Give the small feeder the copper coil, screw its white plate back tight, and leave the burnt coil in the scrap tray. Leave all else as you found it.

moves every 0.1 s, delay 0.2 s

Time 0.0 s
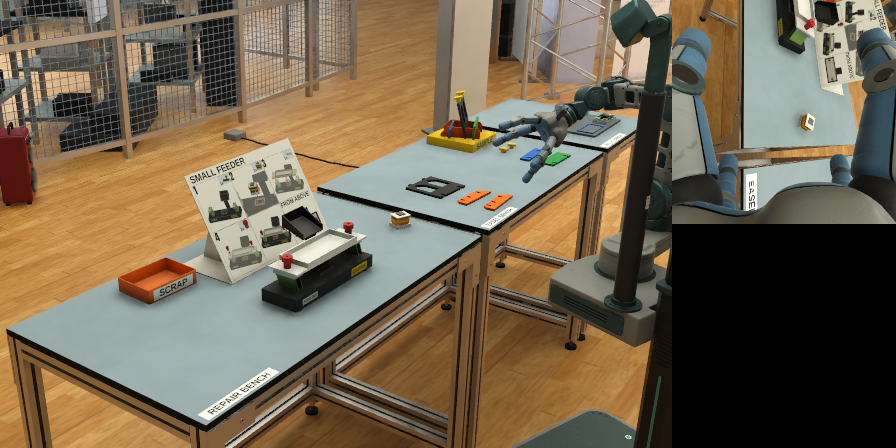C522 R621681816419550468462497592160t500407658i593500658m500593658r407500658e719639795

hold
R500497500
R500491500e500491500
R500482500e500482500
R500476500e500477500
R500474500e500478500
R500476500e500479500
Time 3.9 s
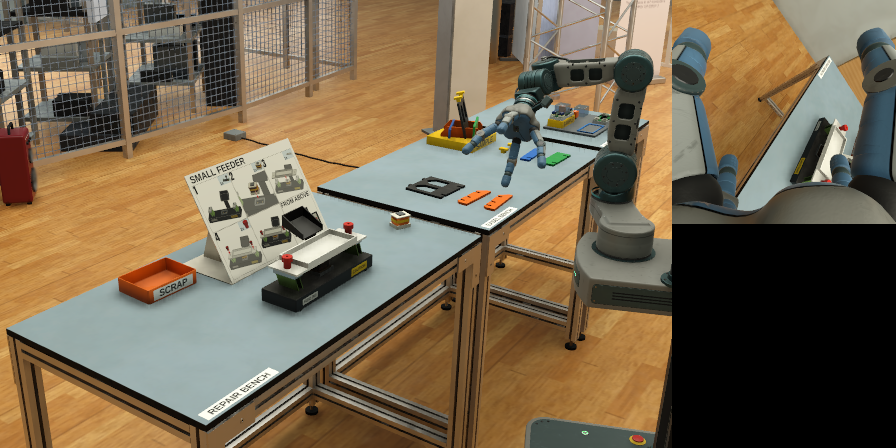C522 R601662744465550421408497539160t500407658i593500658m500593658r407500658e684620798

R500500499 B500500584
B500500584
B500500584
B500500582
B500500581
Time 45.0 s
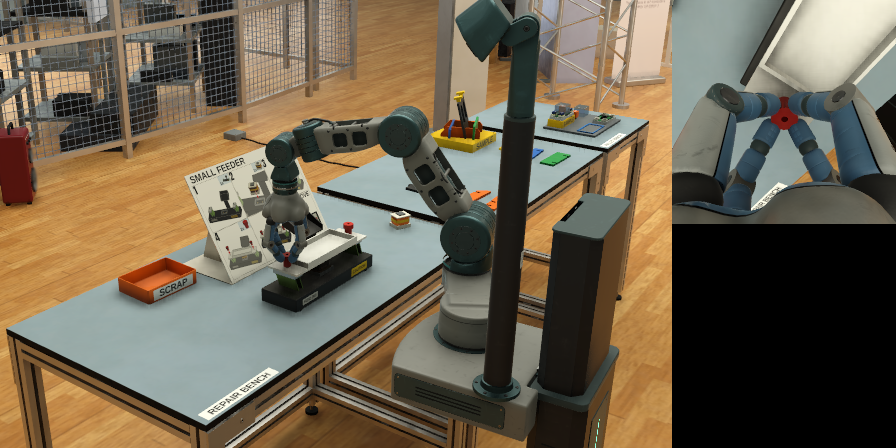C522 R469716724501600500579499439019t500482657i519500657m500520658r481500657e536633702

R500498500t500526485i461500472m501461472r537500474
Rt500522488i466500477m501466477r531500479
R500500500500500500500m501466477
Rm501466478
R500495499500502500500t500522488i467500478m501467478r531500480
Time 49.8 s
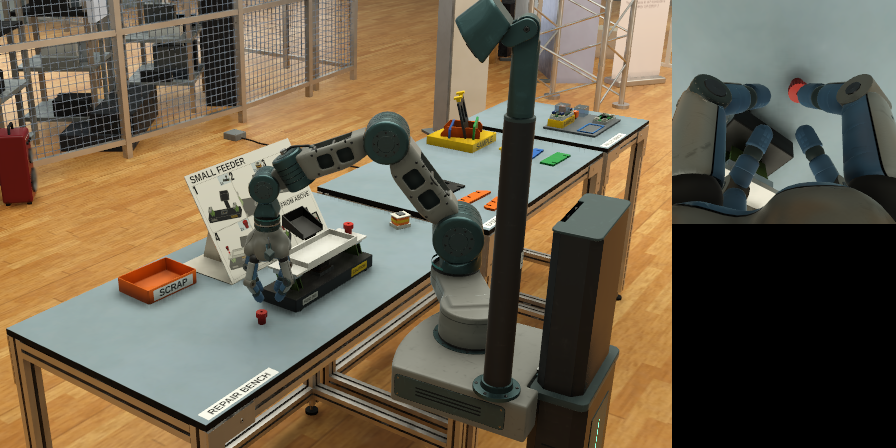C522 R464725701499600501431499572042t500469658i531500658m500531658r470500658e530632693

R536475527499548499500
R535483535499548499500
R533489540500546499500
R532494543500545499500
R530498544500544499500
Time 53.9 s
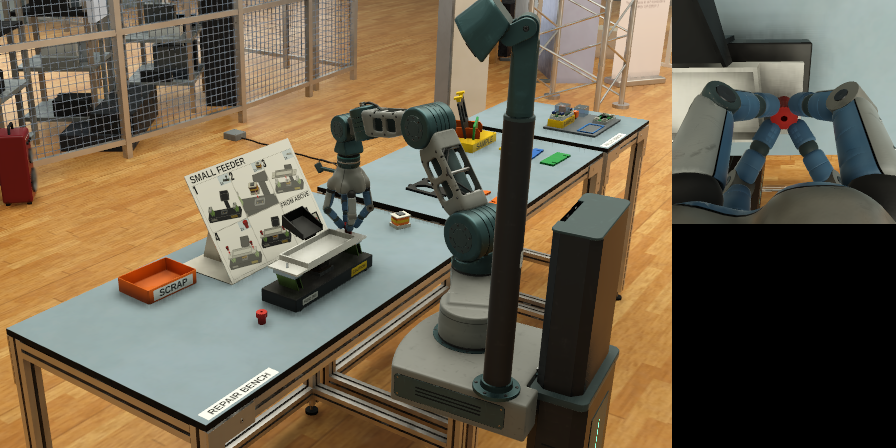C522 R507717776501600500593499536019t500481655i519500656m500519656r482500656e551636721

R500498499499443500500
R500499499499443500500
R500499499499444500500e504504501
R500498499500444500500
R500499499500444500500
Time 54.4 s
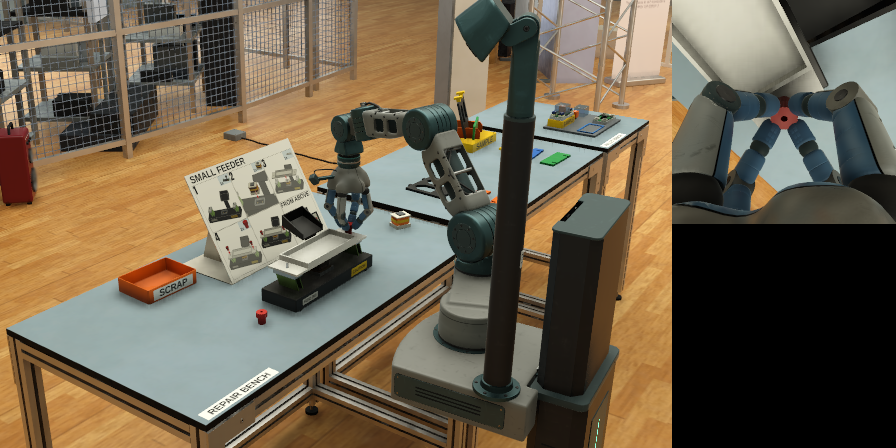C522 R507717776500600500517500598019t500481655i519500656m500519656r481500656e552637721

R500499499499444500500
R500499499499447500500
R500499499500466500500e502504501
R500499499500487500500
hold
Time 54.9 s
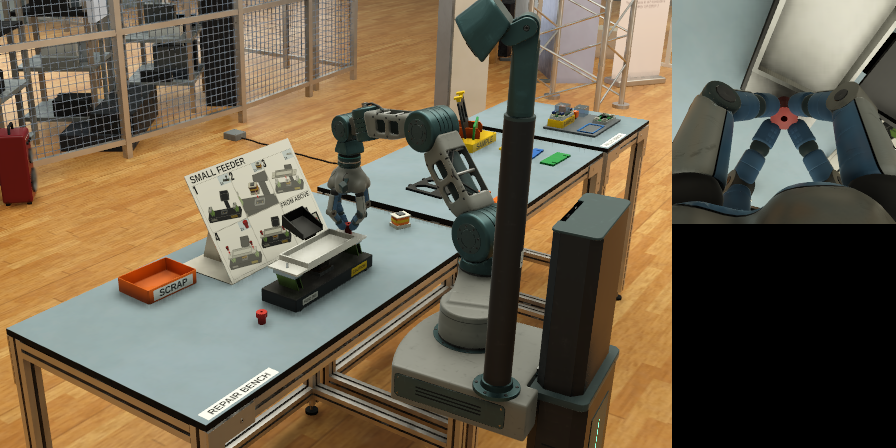C522 R507717776500600500434499575019t500481655i519500656m500519656r481500656e553638722

hold
R500498499500502500500t500528482i458500466m500459467r541500467
R500498499500503500500t500510495i483500491m500484491r516500491
R500497499500507500500t500499500i501500500m500501500r499500500
R500497499500513500500t500497500i503500500m500503500r497500500
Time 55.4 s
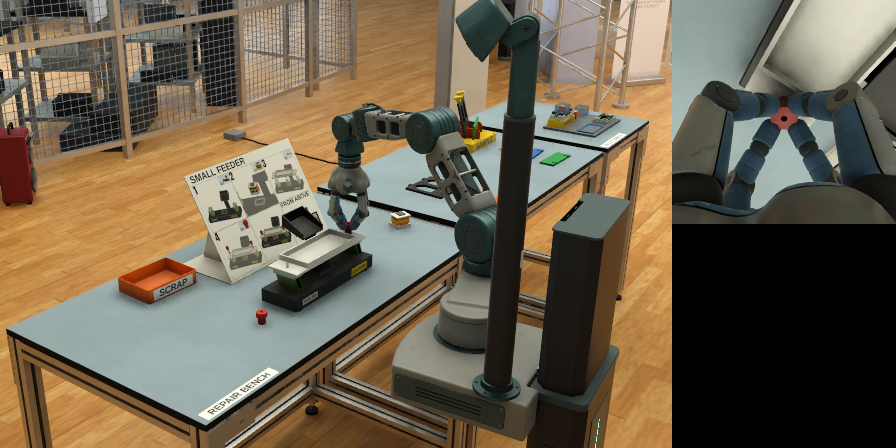C522 R507717776499600500433499574020t500481655i520500656m500519656r481500656e553638722

R500498500500529500500t500496500i505500500m500504500r496500500
R500498500499545500500t500492501i509500500m500508500r492500500
R500500500499554500500t500491501m500509500r491500500
R500500500500556500500t500495501m500506501r494500501
R500500500500556500500t500498501e500499499
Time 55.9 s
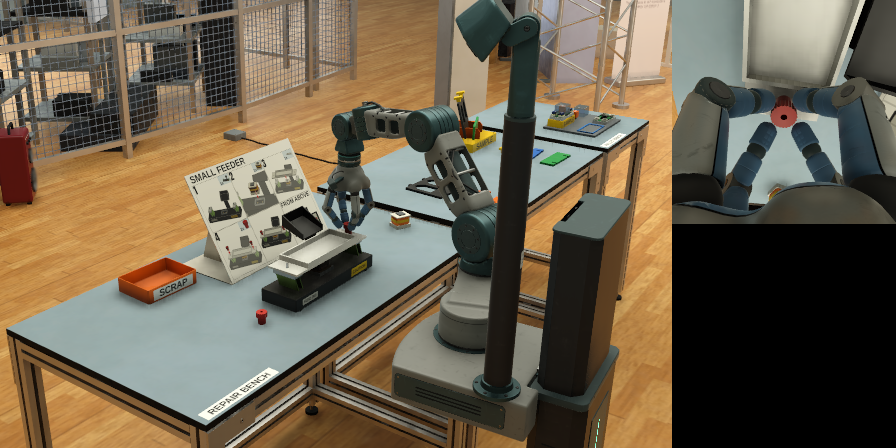C522 R507716776500600500487500599037t500472657i528500657m500528657r472500657e552637722

R500500500500555500500i501500501
R500500500500555500500
R500500500500555500500
R500500500500555500500e499499500
R500500500500555500500
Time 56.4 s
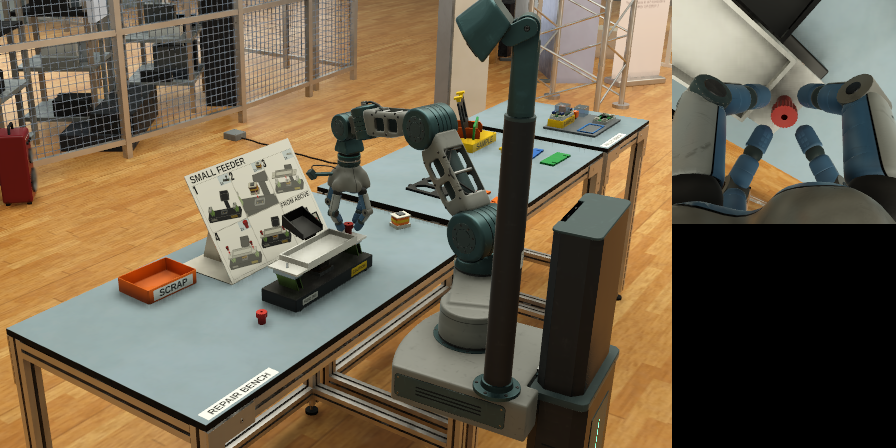C522 R507716776500600500578500563042t500470658i531500658m500531657r470500657e551635721

R501500500500556500500
R500499500500555500500
R500500499500555500500
R500500500500552500500e499499500
R499500500500533500500
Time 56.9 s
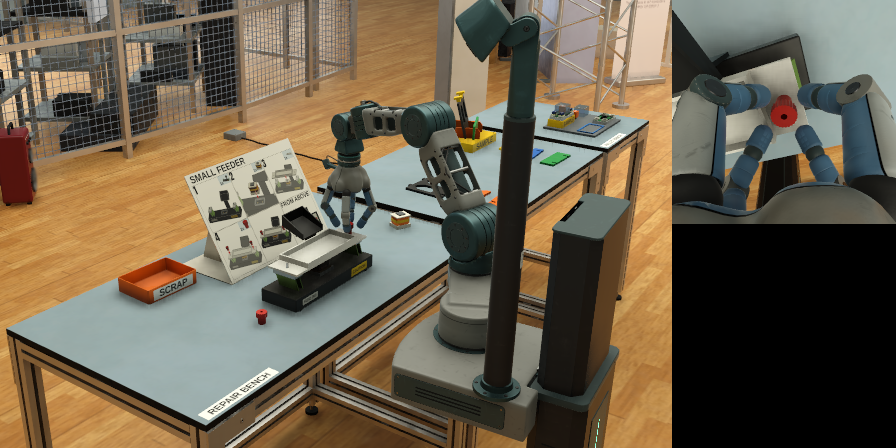C522 R507716776500600500594500467042t500470658i531500658m500531657r470500657e550634721

R500500500500512500500
hold
hold
hold
Rt500512500i487500500m500488500r512500500
R500500500500499500500
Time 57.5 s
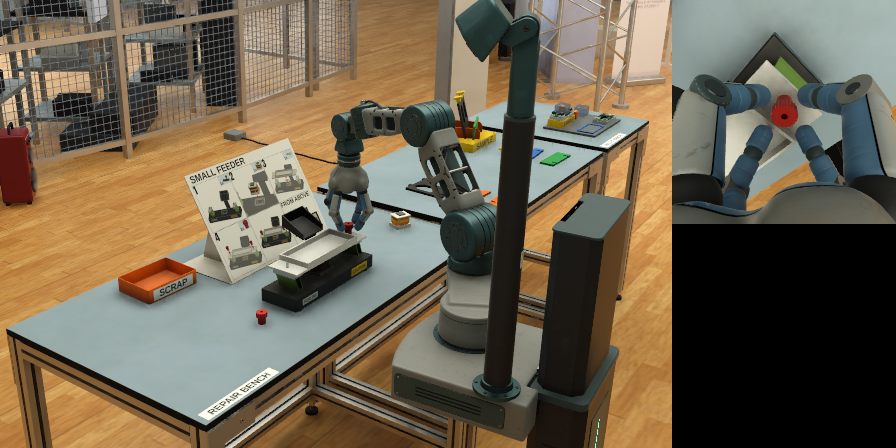C522 R507716776500600500581500441042t500470658i531500658m500531657r470500657e550634721

R500501500500496500500t500512500i488500500m500488500r512500500
R500501500500490500500t500510495i484500492m500485493r515500493
R500501500500472500500t500524484i464500474m500465475r535500475
R500501500500452500500t500534474i452500457m500453458r546500458
R500500500500442500500t500529480i457500465m500459466r541500466
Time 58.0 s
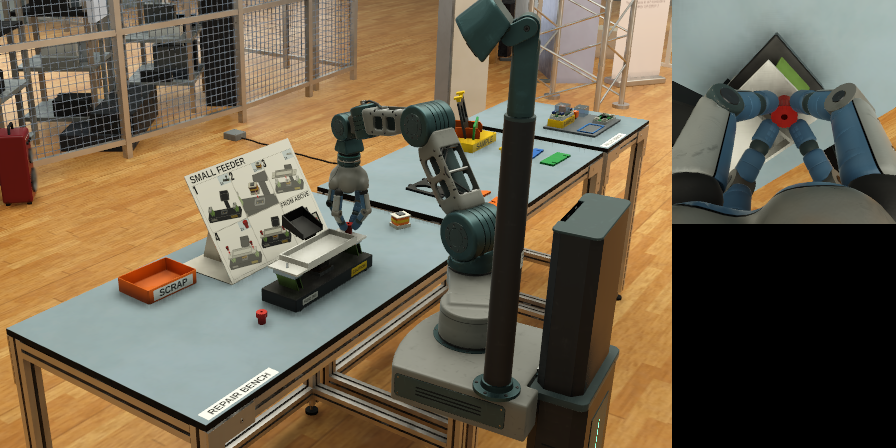C522 R507717776500600500587500451021t500480658i520500658m500520658r480500658e550634721

R500499500500440500500t500535473i450500452m500451453r548500453e504505501
R500499500500440500500t500536472i449500449m500450451r549500451
R500499500500440500500m500450450
R500499500500440500500
R500499500500440500500
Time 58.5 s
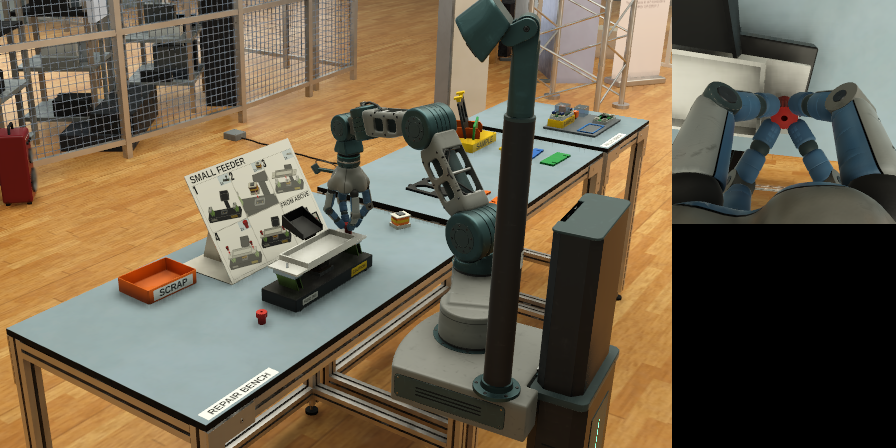C522 R507717776500600500586499551019t500481656i519500657m500519656r482500656e551636721

R500499500499440500500e503505502
R500499500499440500500
R500499500500440500500
R500499500500441500500
R500499500499441500500
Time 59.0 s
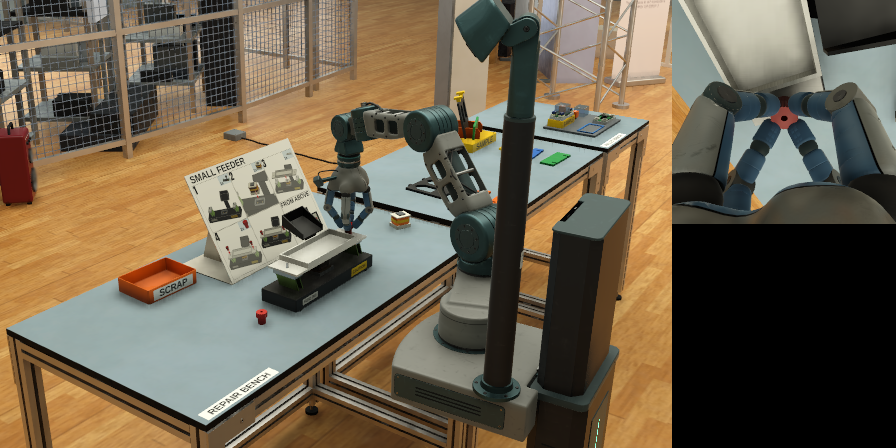C522 R507717776500600500493500600019t500481656i519500657m500519656r482500656e552637721

R500499500499440500500e503505502
R500499500500440500500
R500499499500440500500
R500499499500440499500
R500499499500440499500
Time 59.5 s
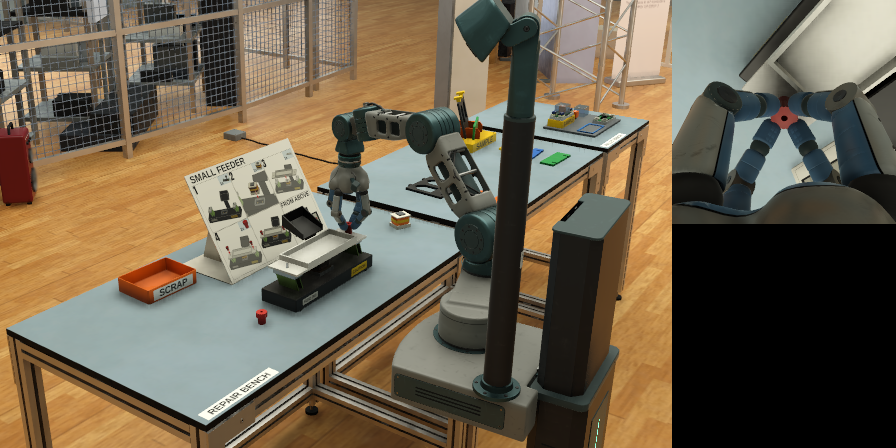C522 R507717776499600500408499540018t500481656i519500657m500519656r482500656e554639722

R500499499500440500500e501504501
R500500499500440500500
R500500499500440500500
R500500499500441500500
R500500499501440500500e501505500
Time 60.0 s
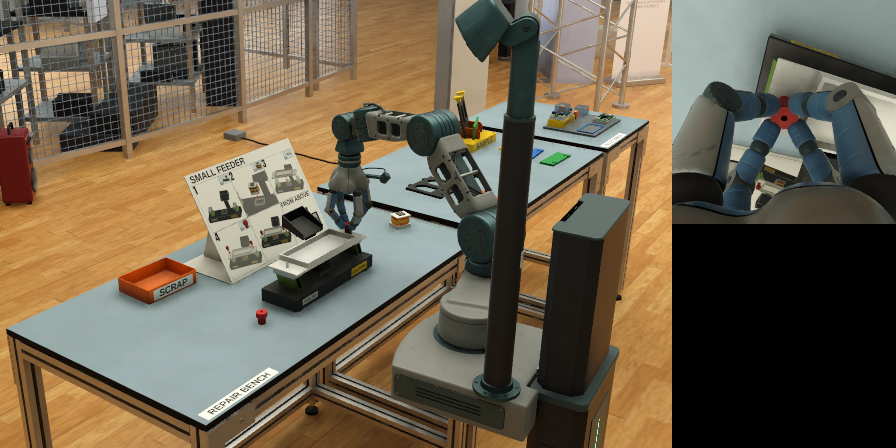C522 R507717776500600500423499437018t500481656i519500657m500519656r482500656e554640723

R500500499501440500500
R500500499500440500500
R500500499500444500500
R500500499501465500500
R500500499501487500500
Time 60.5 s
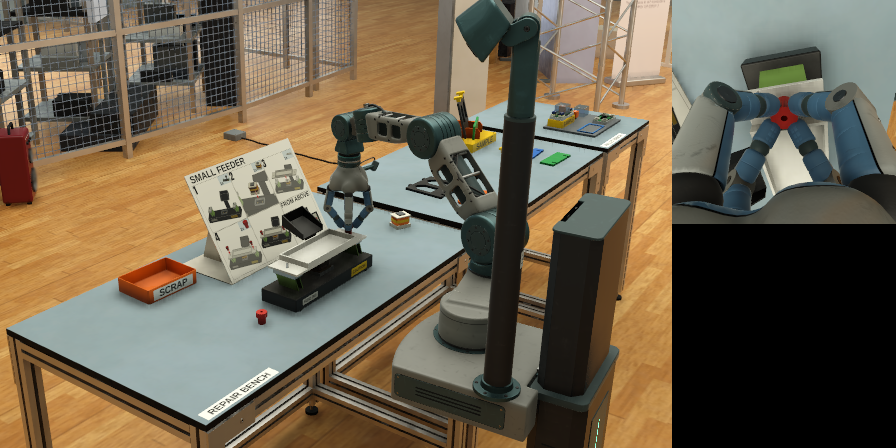C522 R507717776500600499520499402018t500481656i519500657m500519656r482500656e554642723

R500500500500498500500
hold
Rt500534475i450500452m500451453r548500454
Rt500519489i470500480m500471480r529500481
R500499500500502500500t500501500i500500499m500500499r500500499
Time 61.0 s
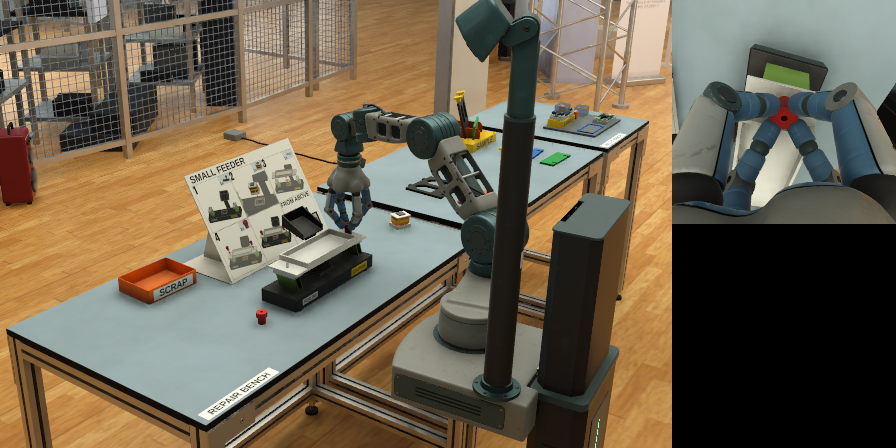C522 R507717776500600500541500409019t500481656i519500657m500519656r482500656e554642723

R500498500500505500500t500498500i502500500m500502500r498500500
R500498500500508500500t500496500i504500500m500504500r496500500
R500498499500521500500t500492500i509500500m500508500r492500500
R500499499500540500500t500490500i509500500m500509500r490500500e502501499
R500500500500554500500t500494501i506500500m500507501r493500501
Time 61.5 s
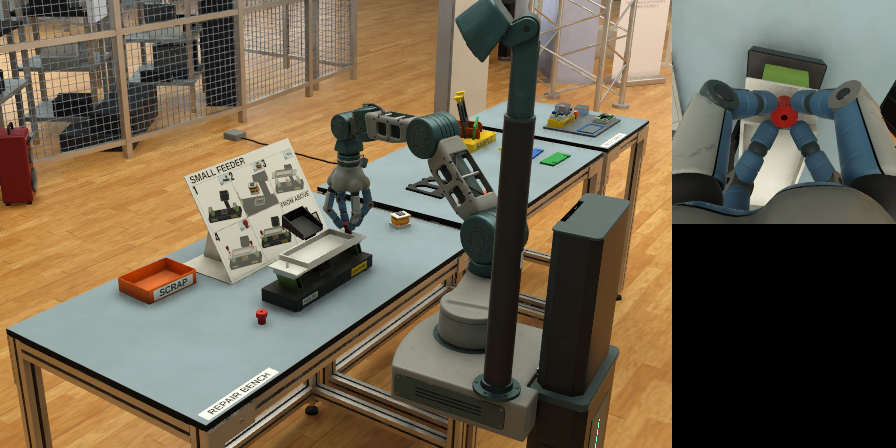C522 R507716776500600500526499403029t500476656i524500657m500524657r477500657e554641723

R501500500500559500500
R500500500500560500500t500500501
R499500500500559500500
R500500501500559500500e500499500
R500500500500559500500
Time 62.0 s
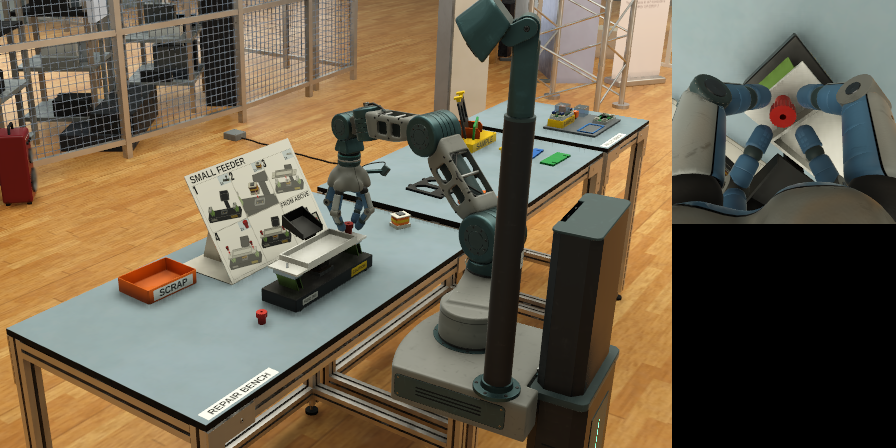C522 R507716776500600500429500429042t500470657i530500657m500531658r470500658e554640722

R501500499500559500500
R499500499500559500500
R500500500500560500500
R500500501500560500500e498500501
R501500500499559500500
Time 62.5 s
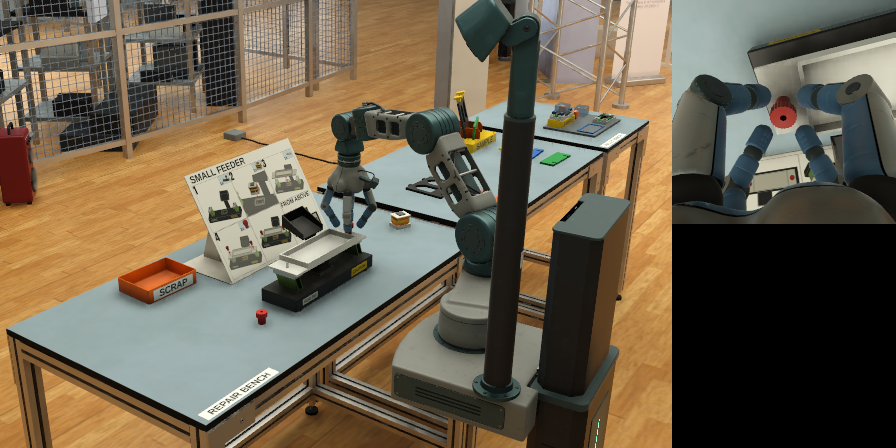C522 R507716776500600501404500530042t500470658i530500657m500531658r469500658e553638722

R500500500500559500500
R499500500500559500500
R499500500500559501500e501499500
R501500500500559501500
R501499500500560500500
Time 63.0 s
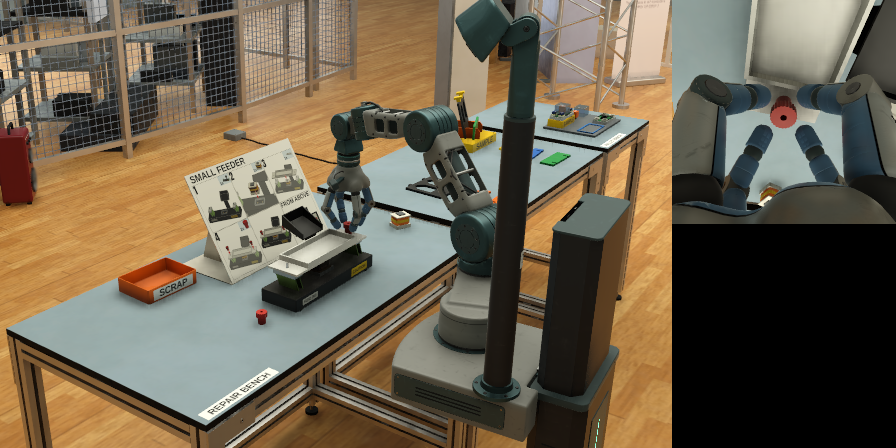C522 R506716776500600500482500598042t500470658i530500657m500531658r470500658e552637722

R499499500500560500500
R499500500500559500500
R501500500500559500500e500499500
R501500500500559500500
R500500500500559500500
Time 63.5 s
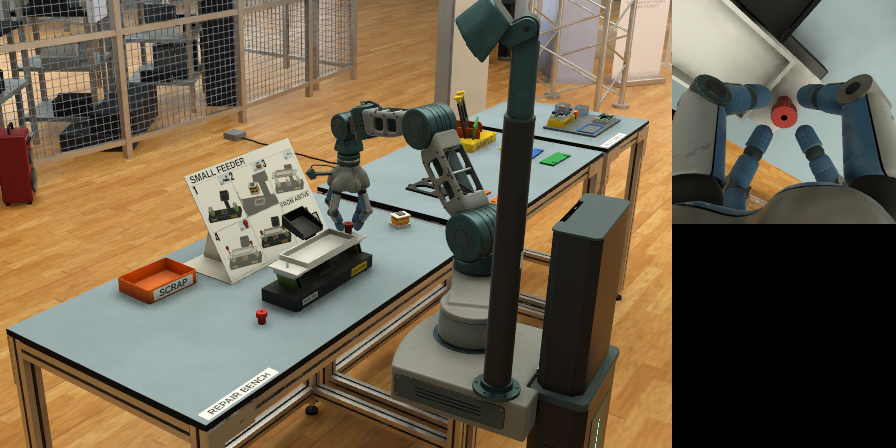C522 R507716776500600500579500562042t500470658i530500657m500531658r470500658e551636721

R499500500500559500500
R500500499500559500500
R501500499500560500500e499499499
R500499500500547500500
R500500500500523500500
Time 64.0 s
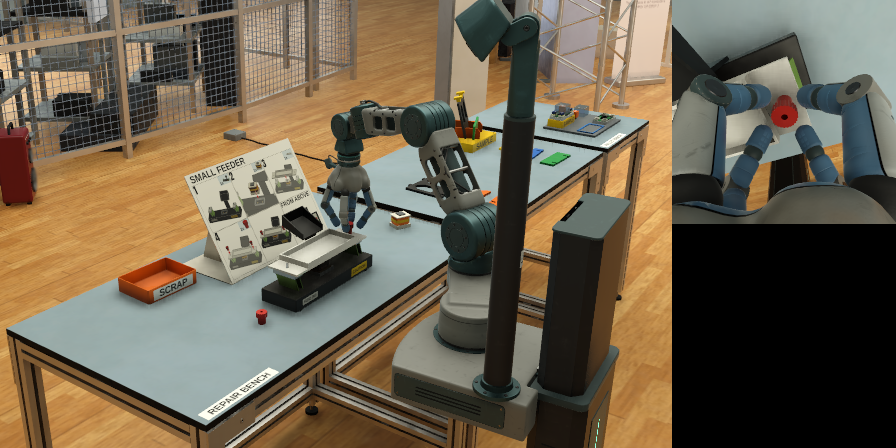C522 R507716776500600500591500459042t500470658i530500657m500531658r470500658e550634721

hold
R500500500
hold
Rt500506500i495500500m500494500r506500500
Rt500512500i489500500m500488500r512500500
R500501500500499500500t500512500i489500500m500488500r512500500
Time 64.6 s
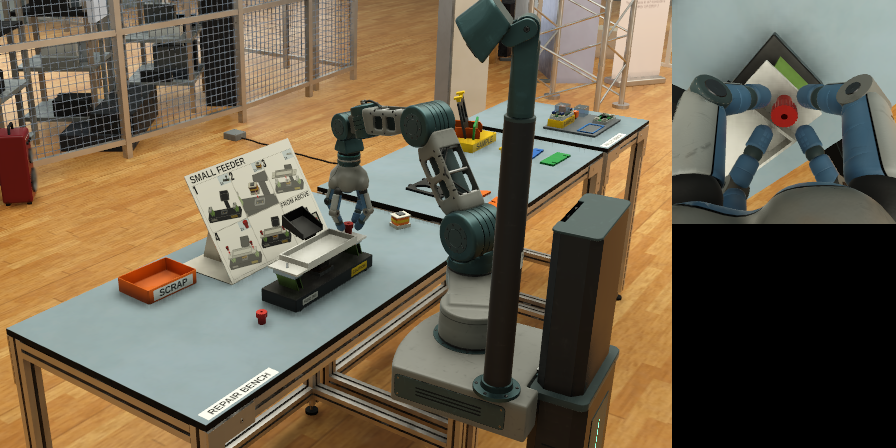C522 R507716776500600500581500441040t500471658i529500657m500530658r470500658e550634721

R500501500500496500500t500504498i494500498m500493497r507500497
R500501500500491500500t500515491i477500487m500476486r524500486
R501501500500472500500t500528481i460500470m500459469r540500469
R500500500500452500500t500536473i450500454m500450454r549500454
R500499500500442500500t500536472i450500452m500450451r550500452
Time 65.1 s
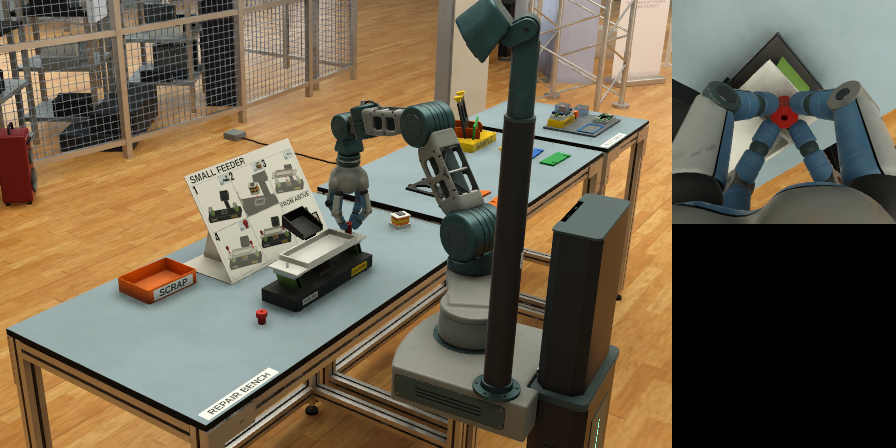C522 R507717776500600500591500458020t500481656i520500656m500520656r481500656e550634721

R500499500500440500500e504504501
R500499500500440500500
R500499500500440501500t500535473
R500499500500440501500
R500499500500440500500
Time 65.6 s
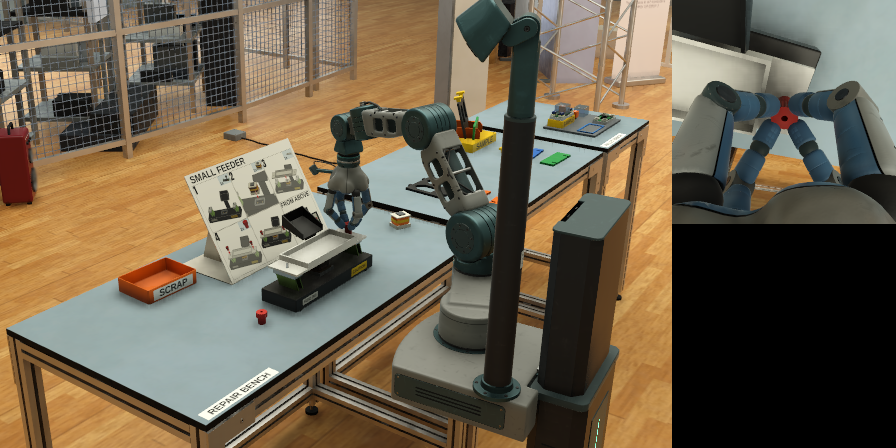C522 R507717776501600500580500560019t500482655i519500656m500519656r482500656e551636721

R500499500500440500500e504505501
R500499500500440500500
R500499500500440500500
R500499500499440500500
R500499500499440500500
